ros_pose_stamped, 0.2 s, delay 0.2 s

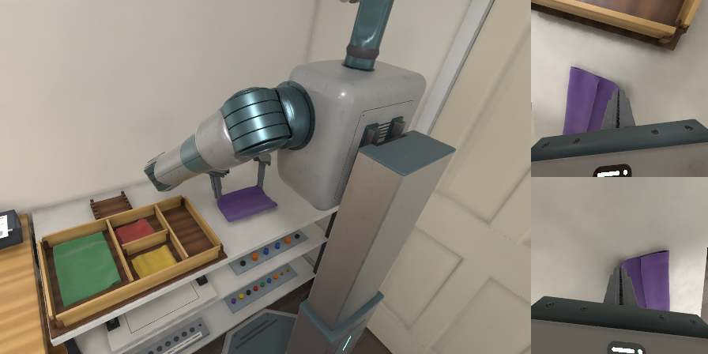R 549 -205 37, -17 10 -98, -89 41 20, 3. L 564 18 38, -17 -10 -98, 90 39 -19, 2. Base. Camera -319 550 855, 62 -56 -56, -60 -79 12
right_pose: {position: {x: 0.5493, y: -0.2047, z: 0.0372}, orientation: {x: 0.535, y: -0.839, z: -0.089, w: 0.044}}
right_gripper: {position: 0.0027}
left_pose: {position: {x: 0.5644, y: 0.0179, z: 0.0376}, orientation: {x: -0.543, y: -0.834, z: 0.087, w: 0.045}}
left_gripper: {position: 0.0024}
base: {forward: 0.0000, left: 0.0000, turn_left: 0.000}

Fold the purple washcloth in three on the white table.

right_pose: {position: {x: 0.5308, y: -0.2031, z: 0.0592}, orientation: {x: 0.607, y: -0.793, z: -0.047, w: 0.018}}
right_gripper: {position: 0.0000}
left_pose: {position: {x: 0.5456, y: 0.0202, z: 0.0573}, orientation: {x: -0.614, y: -0.788, z: 0.044, w: 0.019}}
left_gripper: {position: 0.0000}
